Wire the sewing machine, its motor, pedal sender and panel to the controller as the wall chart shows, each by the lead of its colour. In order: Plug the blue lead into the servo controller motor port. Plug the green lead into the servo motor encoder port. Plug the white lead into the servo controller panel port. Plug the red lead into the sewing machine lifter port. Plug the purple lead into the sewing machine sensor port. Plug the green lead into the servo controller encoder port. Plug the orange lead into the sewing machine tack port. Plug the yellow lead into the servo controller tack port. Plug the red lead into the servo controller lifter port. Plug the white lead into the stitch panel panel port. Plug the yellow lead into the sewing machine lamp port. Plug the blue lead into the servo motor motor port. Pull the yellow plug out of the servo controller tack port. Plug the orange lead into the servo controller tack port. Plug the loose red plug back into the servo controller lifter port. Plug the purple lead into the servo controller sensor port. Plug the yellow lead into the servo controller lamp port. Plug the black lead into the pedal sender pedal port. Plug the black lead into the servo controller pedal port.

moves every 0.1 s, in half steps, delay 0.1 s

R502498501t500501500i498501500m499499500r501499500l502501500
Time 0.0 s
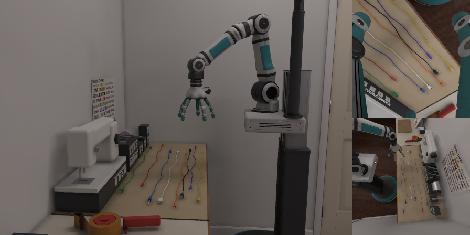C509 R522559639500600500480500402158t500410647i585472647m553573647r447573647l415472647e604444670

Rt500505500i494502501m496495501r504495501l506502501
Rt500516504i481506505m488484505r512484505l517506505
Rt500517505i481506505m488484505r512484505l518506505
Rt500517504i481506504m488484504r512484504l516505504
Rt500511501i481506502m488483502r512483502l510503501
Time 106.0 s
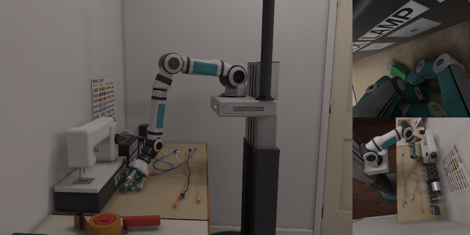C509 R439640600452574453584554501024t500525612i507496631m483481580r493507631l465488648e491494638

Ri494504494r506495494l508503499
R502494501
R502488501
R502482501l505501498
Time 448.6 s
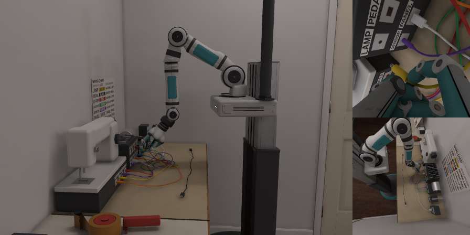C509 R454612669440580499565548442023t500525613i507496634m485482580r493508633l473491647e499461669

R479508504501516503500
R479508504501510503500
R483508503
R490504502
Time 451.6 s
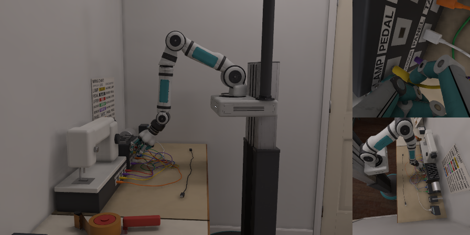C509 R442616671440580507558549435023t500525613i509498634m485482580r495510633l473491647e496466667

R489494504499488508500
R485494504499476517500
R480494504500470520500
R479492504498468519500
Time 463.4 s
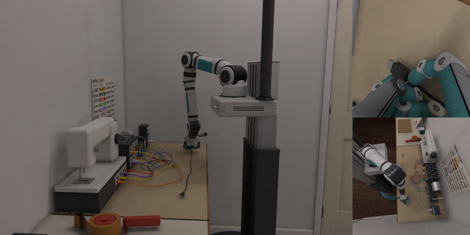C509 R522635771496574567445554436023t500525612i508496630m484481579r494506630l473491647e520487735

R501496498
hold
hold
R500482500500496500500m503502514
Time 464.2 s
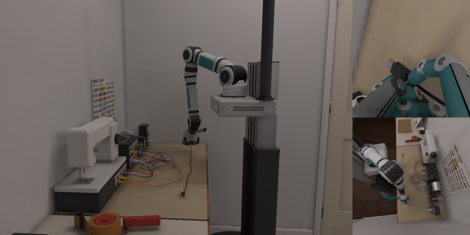C509 R518626772488575565454554430023t500525612i508496630m484481580r494506630l473491647e523478734

R448482503496464498500
R445488506496464498500
R447492507497464497500
R447494507499462497500
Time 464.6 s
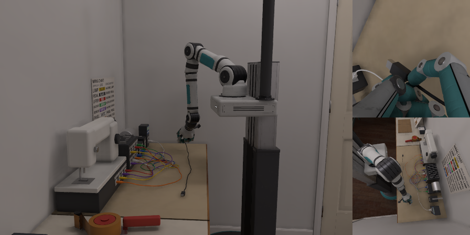C509 R506624773474577558475553419023t500525613i508496630m484481580r494506630l473491647e525474733

R448496503498462499500
R450498504496464498500
R452498505497464497500
R451498506497464497500
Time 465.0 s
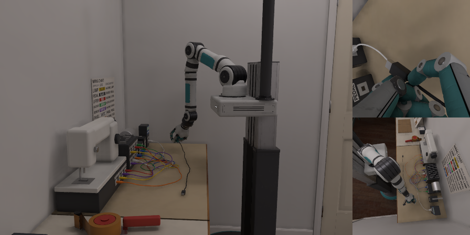C509 R496624774463578550496552415023t500525612i508496630m484481580r494506630l473491647e526473733

R451498506499464497500
R449498506499462497500
R448500503499462497500
R446500502499464497500
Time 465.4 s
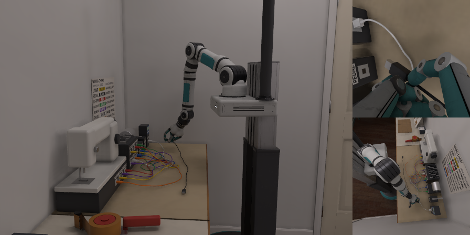C509 R484624775453580537521551417023t500525613i508496630m484481580r494506630l473491647e526474734

R446502502499464497500
R446504504500464496500
R448506503500464496500
R448508503499466497500
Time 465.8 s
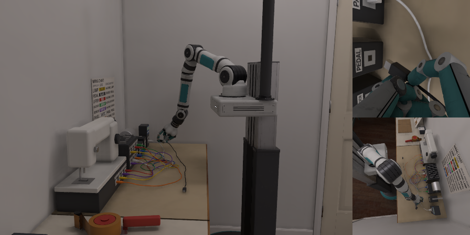C509 R471625776447582522546550426023t500525612i508496630m484481580r494506630l473491647e524478734

R453510503499468497500
R462512502501474498500
R466514502501480498500
R471514500501486498500
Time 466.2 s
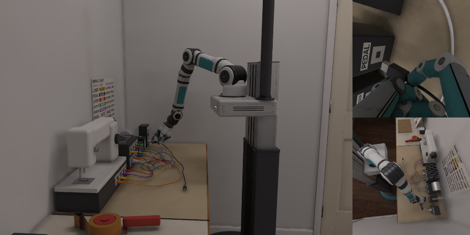C509 R463628776446583512559549436023t500525613i508496629m484481580r494506629l473491647e522482735

R478512499500492500500
R489504500
hold
R501496498
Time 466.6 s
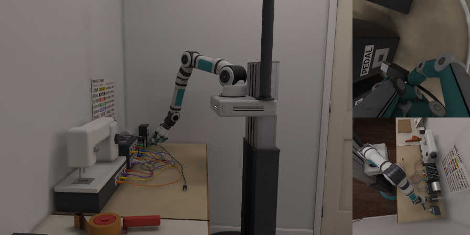C509 R458631777445583509563548439022t500525613i508496629m484481580r494506629l473491647e520487735

hold
hold
R500502496497498492500
R496504494496498485500
R495504496496500480500
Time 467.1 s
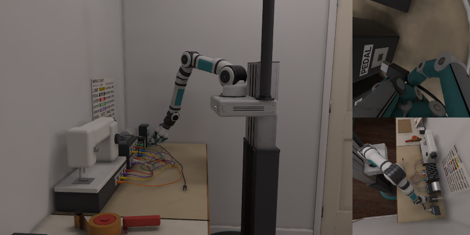C509 R458631776448585508565545439023t500525613i508496629m484481580r494506629l473491647e520487735

R495504496496502480500
R498500499497502488500
R501498498
hold
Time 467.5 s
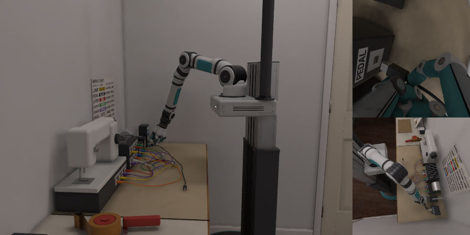C509 R457632776458591506569536437022t500525613i508496629m484481581r494506629l473491647e517487733

hold
hold
R496500500500498500500
R488502501498498499500
R488500501498498499500
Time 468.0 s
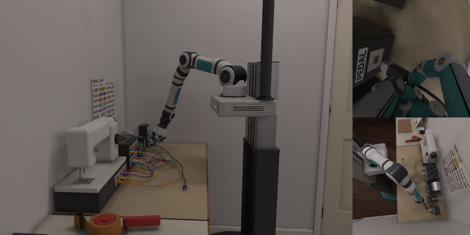C509 R456633776458591505569536437022t500525613i508496629m484481580r494506629l473491647e517489733

R491498500
R494498499
R494496499
R492494499
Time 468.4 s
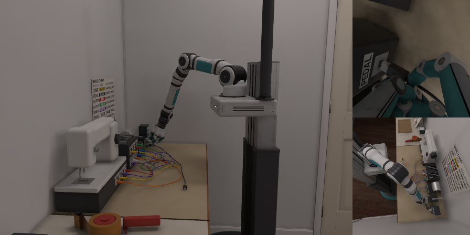C509 R454633776458591504570535438022t500525613i508496629m485481581r494506629l473491647e516489733

R492492499
R491494500
R489494500
hold
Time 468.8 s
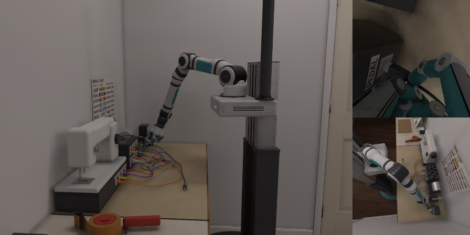C509 R453632776458591504570535438023t500525613i508497629m485481580r494507630l473491647e515489732

hold
hold
R496498498500496511500
R494498499499494522500
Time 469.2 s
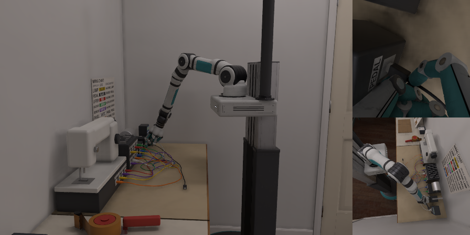C509 R452632776459591504570535437023t500524614i509497630m484481580r495507630l473491647e515490732

R493498501500492529500
R491498500502492529500
R488496501501492531500
R487494501499490530500
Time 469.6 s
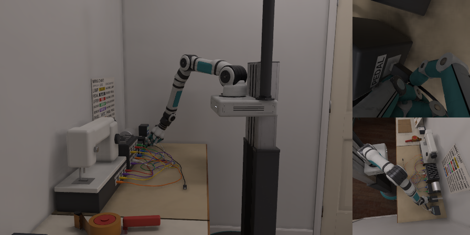C509 R451632776444583502566546441023t500525613i510498630m485481581r495509630l473491647e518492735

R484494502499490530500
R484496502501492531500
R487494501502494525500
R484492502501496518500l499499500
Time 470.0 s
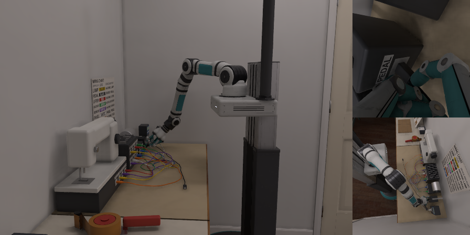C509 R449632777428569498558559445024t500524614i510499629m484481580r495509630l474492646e522498739

hold
R486492502
R486494502501498503500
R485498500
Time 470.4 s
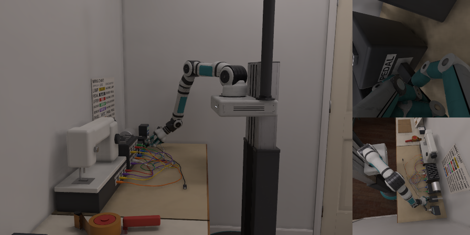C509 R449631777423564496555563445024t500525613i510501629m485481581r495511630l474492646e523501741

hold
R487496501
R493496501
R500498500
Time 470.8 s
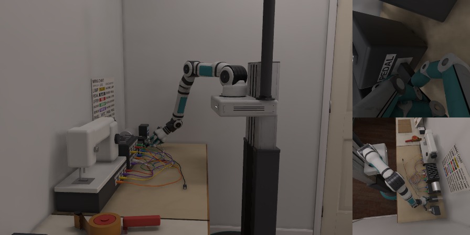C509 R449632777423563496555563446024t500525613i510500629m485481580r495510629l473491646e523501741

R505500498
R508500497
R507498499
Ri493503494
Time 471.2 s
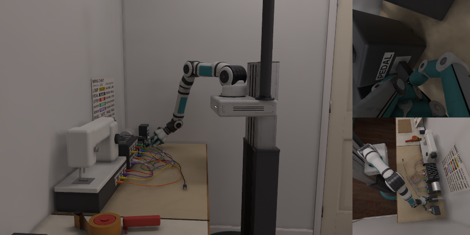C509 R449632776423563496555564446023t500524613i509497629m485481581r493507630l473491646e523501741

Rr506496495
hold
Rm501500503
R505496498i496502496r504498497
R507496499m501500503
R510496498m501500503
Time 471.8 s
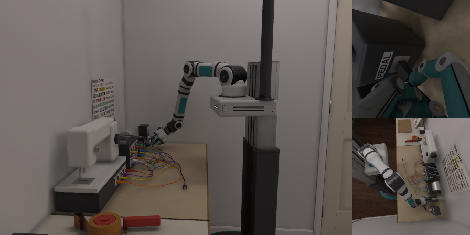C509 R450632776423563496555564446023t500525613i509497629m485481579r493507630l473491646e524501741

R510498498
R507498499i496502497
hold
hold
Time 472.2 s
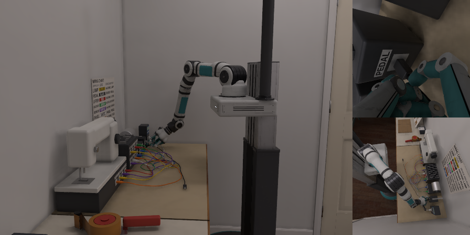C509 R451632777422563496555564446023t500525612i508497629m485482578r493507630l473491646e524501742

Ri501500500r499501500
hold
Ri502499502m501500503r500503502
Ri502499502r500503502
Ri502499502m501500503r500503502
Ri502499502
Ri502499502r499502502
Ri502499502r499502502
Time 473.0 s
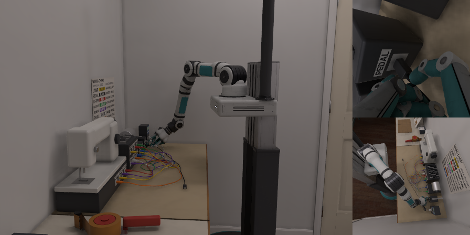C509 R451632777423563496555564446025t500525612i511496632m485482578r492511633l473491646e524501742

Ri502499502r499502502
Ri502500502r499502502
Ri502500502r499502502
Ri503500502r499502502
R503494497i502499501m500500502
R512482492i502499501r499502501
R523468484500498500500i502499501
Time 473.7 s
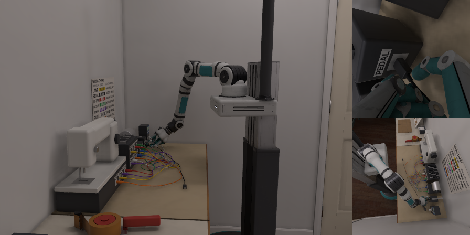C509 R451632776423563496555564446027t500525612i514496634m485482577r491513636l473491646e524500742

R531454466500490500500r499502501
R535446446501484498500i502499501r499501501
R538444425501480498500r498501501
R536448411499476497500i502499501r498501501
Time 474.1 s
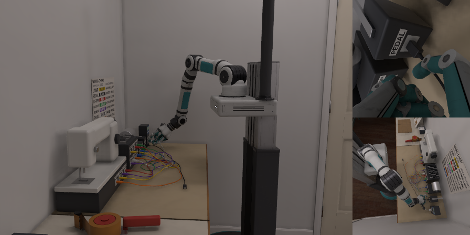C509 R458622768424564491559564451029t500526611i517494635m485482577r489515637l473491646e527486740

R536456405499472497500r499502501
R538464401499472497500i502500501r499502501
R537470398499470497500i502500501r499502501
R536472396499468497500m500500502
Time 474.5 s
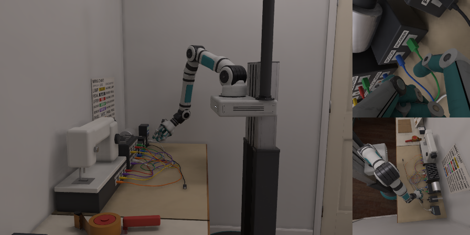C509 R466613747428565477569562463031t500526611i518494636m485482576r488517638l473491646e528474735

R535476393501468498500i502499501r499502501
R536480391501468498500i502499501r499502501
R534484390499468497500r499502501
R532488394499468497500i502499501r499502501
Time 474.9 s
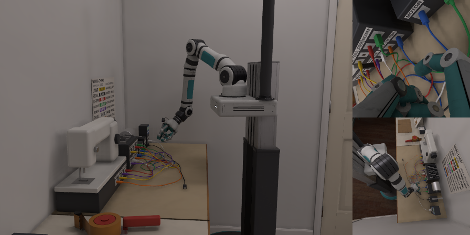C509 R473609724436567462576561480032t500526610i520493637m485482577r487519639l473491646e526467729

R534490395501466498500r499502501
R537490394502466496500i502499501r498502501
R535492393502466496500
R531494391501466498500i502500501
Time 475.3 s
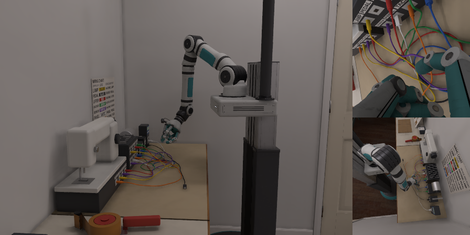C509 R479607704447568450580560497034t500526611i522493638m485482576r486520640l473491646e523464724

R531498391501466498500i502500501r499502501
R533500392501466498500r499502501
R536502391501466498500i502499501r499502501
R535502393503468497500i502499501r498502501
